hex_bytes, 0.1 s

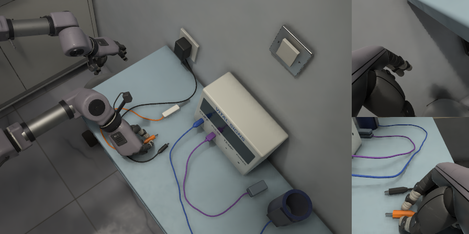R 6 1022 379, 51 81 30, 36 11 -92, 2, tips 15 32 124, 21 56 126, 5 43 74, -11 40 66, -27 37 60. L -136 1122 703, 0 100 0, -79 0 -61, 96, tips 15 12 123, 26 -105 124, 5 -106 125, -16 -106 122, -40 -102 103. Camera 1855, 8 91 41, 100 -9 0

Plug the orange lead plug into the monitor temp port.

800800800800800800FFF80C8A27B47F377A7A88007FF7E18008007E68048007E0800800800800800800000800800800800800800800800800800800800800800800
